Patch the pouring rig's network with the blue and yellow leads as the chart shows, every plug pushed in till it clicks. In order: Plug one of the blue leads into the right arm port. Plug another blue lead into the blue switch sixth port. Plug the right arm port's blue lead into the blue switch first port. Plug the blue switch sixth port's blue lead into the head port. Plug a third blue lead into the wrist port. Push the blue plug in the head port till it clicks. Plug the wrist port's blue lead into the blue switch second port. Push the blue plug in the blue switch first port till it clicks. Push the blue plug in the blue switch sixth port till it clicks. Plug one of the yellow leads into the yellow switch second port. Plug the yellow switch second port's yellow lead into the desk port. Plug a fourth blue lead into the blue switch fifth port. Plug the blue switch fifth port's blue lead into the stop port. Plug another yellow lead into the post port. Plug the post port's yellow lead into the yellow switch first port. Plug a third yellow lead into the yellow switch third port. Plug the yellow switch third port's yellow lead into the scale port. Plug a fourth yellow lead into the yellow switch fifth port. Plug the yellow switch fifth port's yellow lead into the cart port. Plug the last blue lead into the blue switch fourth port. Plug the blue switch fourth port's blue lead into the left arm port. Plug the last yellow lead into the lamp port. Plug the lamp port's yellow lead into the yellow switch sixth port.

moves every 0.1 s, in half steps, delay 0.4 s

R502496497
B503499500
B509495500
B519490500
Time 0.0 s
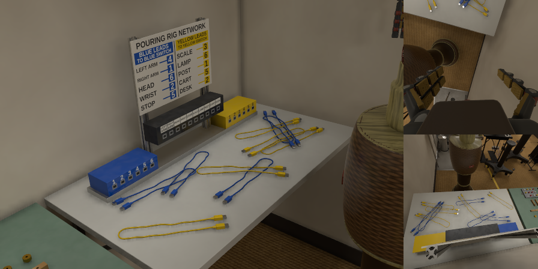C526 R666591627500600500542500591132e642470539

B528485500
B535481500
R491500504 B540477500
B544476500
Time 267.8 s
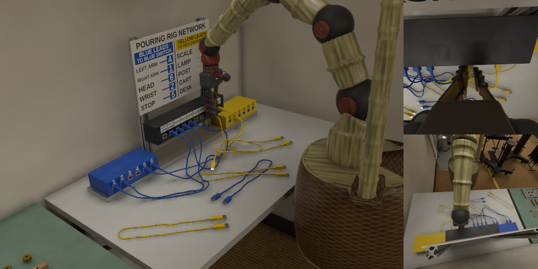C526 R501673662500600500565500576014e557542597

R486498514
R486496514
hold
hold
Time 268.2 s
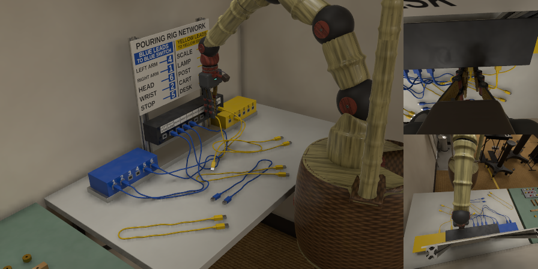C526 R500673662500600500565500576014e556543598

R490496510504500504500
R496496504
R503494500503500503500
R506494497501500501500
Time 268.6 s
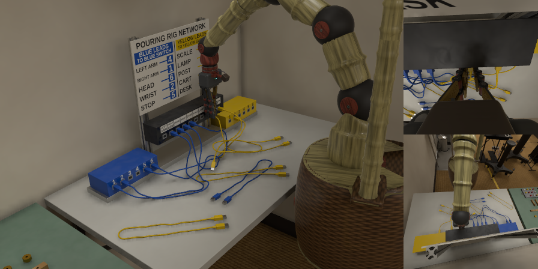C526 R500673662500600499565500576014e555543598

R507494496
hold
hold
hold
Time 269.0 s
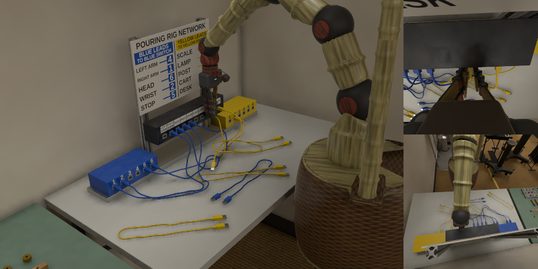C526 R500673662500600500565500576014e556542598

R503494497
R500494500500500500514
R500494500500500500507
hold
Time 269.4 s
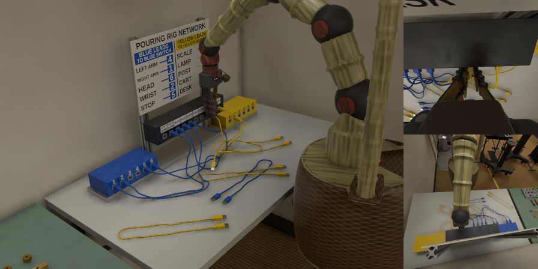C526 R500673662499600500565500576014e557541597

hold
hold
hold
hold
hold
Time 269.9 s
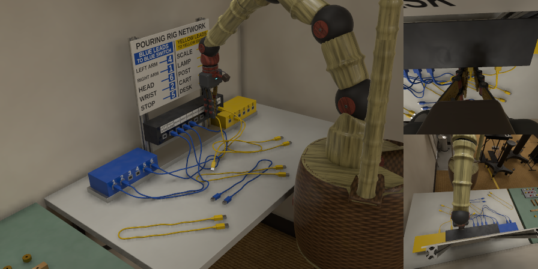C526 R500673663499600500565501576016e557542598

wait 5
R502498496
hold
hold
hold
R502474496
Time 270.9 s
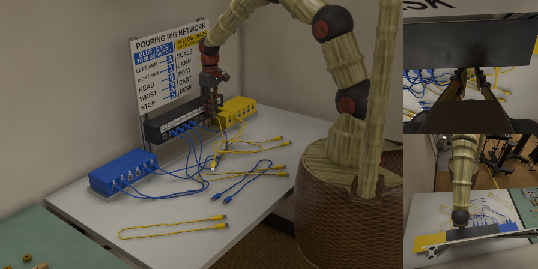C526 R500673663499600500565500576021e557542597

R507456490500498500500
R523458469500482497500
R541480444499464496500
R544494433497452494500
R538496436496448493500
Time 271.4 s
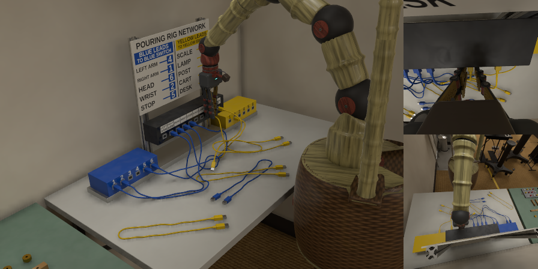C526 R500672662500600500565500576021e557541597

R528498440496448493500
R520500443497448491500
R513502447499448490500
R510504449497446489500
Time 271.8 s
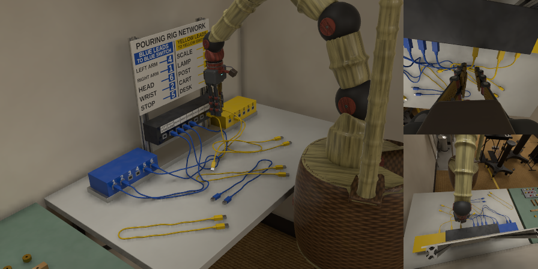C526 R507667654502600499548500588021e561534590

R507512449497448489500
R504516449500448489500
R503522451502448490500
R501524452503448489500
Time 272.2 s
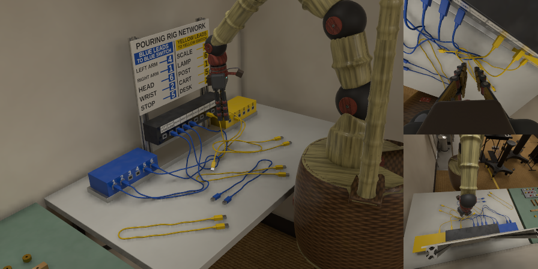C526 R511667642508600500512499599021e563531584

R498528455503448489500
R494530456504448490500
R490530457506448492500
R487530457507448490500
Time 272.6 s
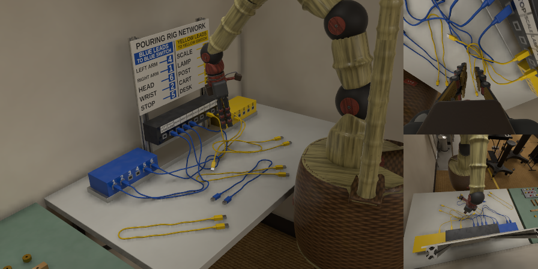C526 R512671632515599504475500597021e560530579

R478530457510448490500
R470532457510450490500
R460532458513450490500
R454536463514450492500
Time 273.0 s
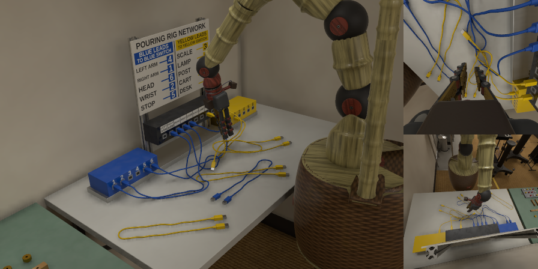C526 R511678623519597514441500581021e556532574

R460542472511448495500
R471548487509450497500
R487546504503460500500
R500538514501472501500
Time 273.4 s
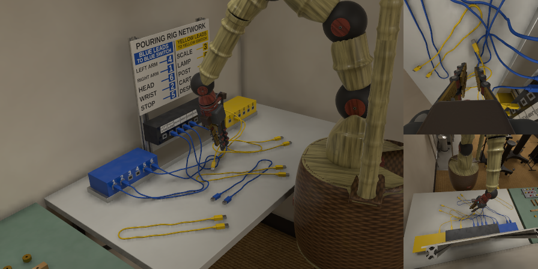C526 R505685614519594528416500555021e549535567

R504520513500484503500
hold
R503496500
hold
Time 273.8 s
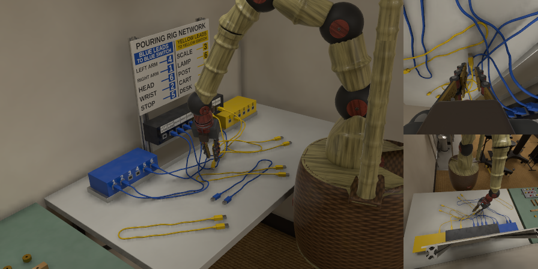C526 R498695610511591539403501524021e542542564

hold
hold
R504498504
R504498507
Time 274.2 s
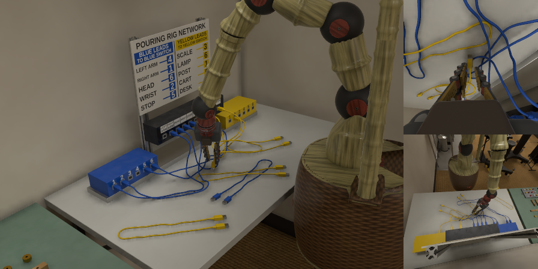C526 R499698612507591540401500517021e542543565

hold
R503496503
hold
hold
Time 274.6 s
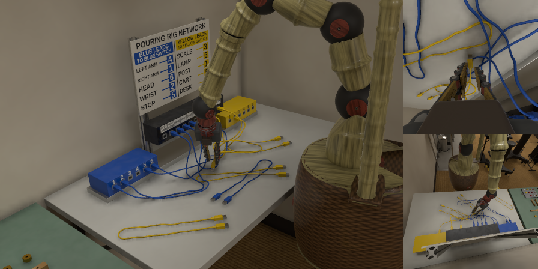C526 R499698612507591540402500517021e542543565

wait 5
R503500503
R503504503
R504508502
R504510502
R506510503
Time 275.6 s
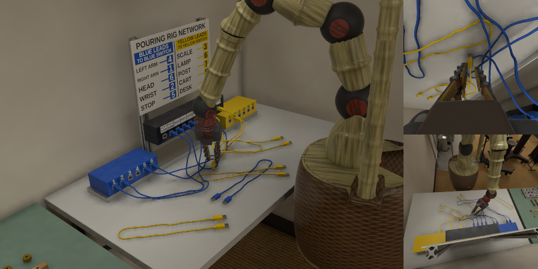C526 R499698613507591540402500517021e543543566

R504508504
R503508506
R503508506
R503506506
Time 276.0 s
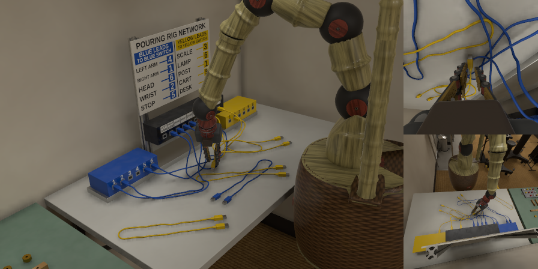C526 R499700613507591540402500517021e542545566

R501502504
R503500503
hold
hold
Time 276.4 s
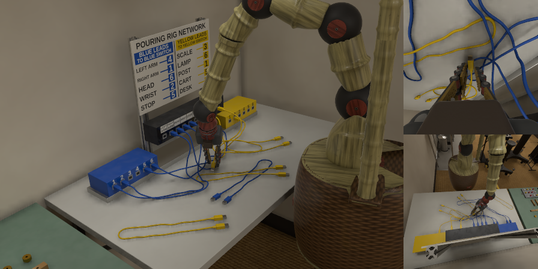C526 R499702614507591540402500517021e541546567

R503498500500500500487
hold
hold
hold
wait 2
